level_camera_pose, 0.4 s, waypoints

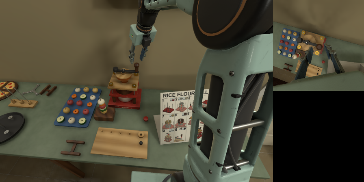R 2 352 581, -15 94 30, 90 0 44, 47. Base. Head 4 46. Camera 706, 0 72 69, 100 0 0
R501588395485594530590500544047 B500500500 E500500

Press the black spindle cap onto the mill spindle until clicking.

R499588380475594522564499577038
